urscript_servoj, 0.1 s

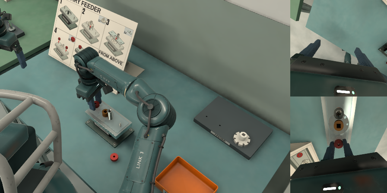R joints 115 1 -102 72 -63 88 -14, 463 54 87, 0 0 -100, -99 14 0, 27. L joints -31 133 36 77 126 -95 13, 473 396 179, 0 0 -100, 0 -100 0, 110. Torso joints 255. Base. Camera -117 -350 874, 63 23 -74, 35 -94 0
servoj([2.0114, 0.0250, -1.7823, 1.2637, -1.0931, 1.5278, -0.2445]) # right
rq_move(193) # right
servoj([-0.5459, 2.3254, 0.6295, 1.3375, 2.1941, -1.6543, 0.2270]) # left
rq_move(0) # left
set_torso([0.255])
set_base([0.000, 0.000, 0.0000])

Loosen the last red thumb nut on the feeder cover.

servoj([1.9779, 0.0343, -1.7378, 1.2669, -1.1391, 1.5551, -0.6912]) # right
rq_move(207) # right
servoj([-0.5467, 2.3247, 0.6289, 1.3406, 2.1933, -1.6517, 0.2287]) # left
set_torso([0.256])
set_base([0.000, 0.000, -0.0002])
